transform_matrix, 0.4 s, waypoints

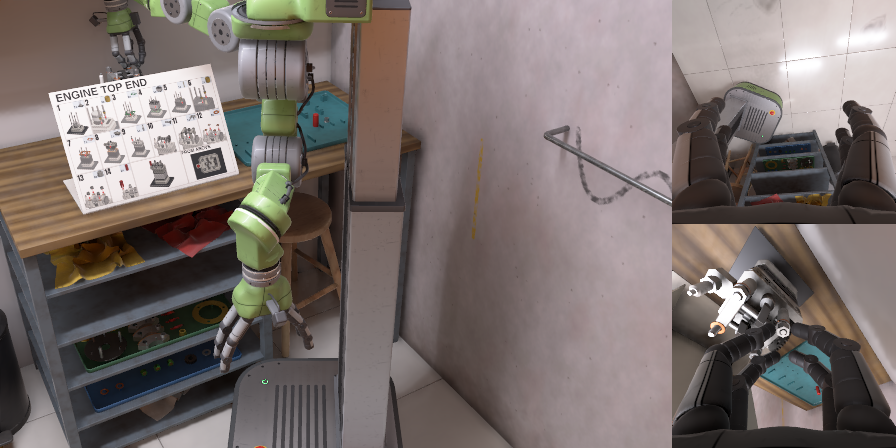R 514 -591 1028, -16 3 -99, -20 -98 1, 16, tips 19 -16 145, 18 16 146, -18 13 146, -18 -12 146. L 96 468 924, 0 0 -100, 93 37 0, 126, tips 18 74 147, 18 -74 147, -18 -74 147, -18 74 147. Base. Camera 22 1412 1782, -4 -84 -54, -100 3 2
right matrix: 0.967 -0.197 -0.163 0.514 -0.196 -0.980 0.025 -0.591 -0.165 0.007 -0.986 1.028; gripper: 0.016; thumb: 0.019 -0.016 0.145; index: 0.018 0.016 0.146; middle: -0.018 0.013 0.146; ring: -0.018 -0.012 0.146
left matrix: -0.372 0.928 0.002 0.096 0.928 0.372 0.000 0.468 -0.001 0.002 -1.000 0.924; gripper: 0.126; thumb: 0.018 0.074 0.147; index: 0.018 -0.074 0.147; middle: -0.018 -0.074 0.147; ring: -0.018 0.074 0.147
base: 0.000 0.000 0.000

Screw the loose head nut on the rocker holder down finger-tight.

right matrix: 0.823 0.550 -0.142 0.514 0.541 -0.835 -0.100 -0.603 -0.174 0.006 -0.985 1.028; gripper: 0.019; thumb: 0.019 -0.017 0.147; index: 0.018 0.017 0.147; middle: -0.018 0.016 0.146; ring: -0.018 -0.017 0.146
left matrix: -0.372 0.928 0.002 0.096 0.928 0.372 -0.002 0.468 -0.002 0.002 -1.000 0.924
